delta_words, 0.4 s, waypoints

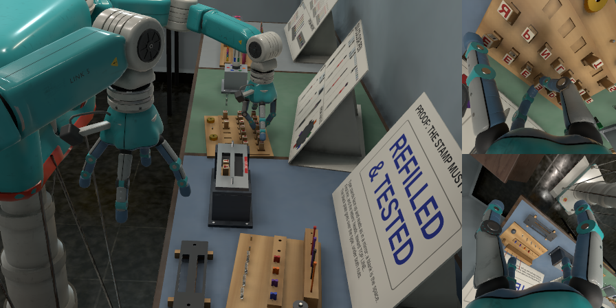R -118 427 659, 0 100 0, 9 0 100, 126, tips 0 -73 123, 72 0 123, 0 72 123, -72 0 123. L 101 640 1304, 0 100 0, -100 0 -8, 7, tips 0 10 123, 93 0 111, 0 -10 123, -92 0 112. Base. Camera 678, 2 49 87, 100 -5 0

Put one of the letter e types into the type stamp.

R right 0 L left 2 up 64 near 3 ccw 12 tipright 1 close 7t500490495i492500506m500514492r508500505 B500500500
